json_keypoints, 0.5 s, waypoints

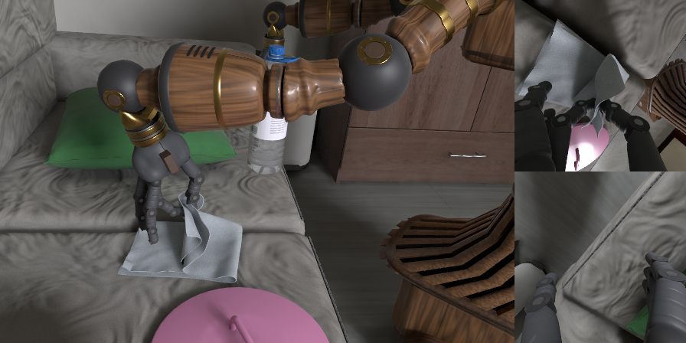R 671 17 100, 0 0 -100, 0 100 0, 126, tips 0 -75 145, 23 74 147, 0 74 147, -23 74 147. L 409 606 97, -19 -35 -92, -29 -87 39, 0, tips 0 7 146, 23 -77 145, 0 -9 147, -23 -78 145. Camera -64 1067 514, 52 -72 -46, -78 -61 9
{"right": {"points": [671.2, 16.9, 219.8, 671.1, -56.2, 99.8, 671.1, 89.9, 99.8], "thumb": [0.0, -75.3, 145.1], "index": [23.0, 73.6, 146.7], "middle": [0.0, 73.6, 146.7], "ring": [-23.0, 73.6, 146.7]}, "left": {"points": [430.9, 648.4, 207.4, 405.7, 597.6, 101.1, 411.5, 615.1, 93.3], "thumb": [0.0, 7.3, 146.4], "index": [23.0, -77.3, 144.8], "middle": [0.0, -9.5, 147.4], "ring": [-23.0, -77.7, 145.2]}}

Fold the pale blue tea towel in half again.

{"right": {"points": [671.2, 16.8, 219.8, 671.1, -56.2, 99.8, 671.2, 89.9, 99.7]}, "left": {"points": [433.8, 650.2, 203.8, 408.6, 600.6, 97.0, 415.1, 618.0, 89.3], "thumb": [0.0, -12.6, 135.6], "middle": [0.0, 18.9, 132.0]}}
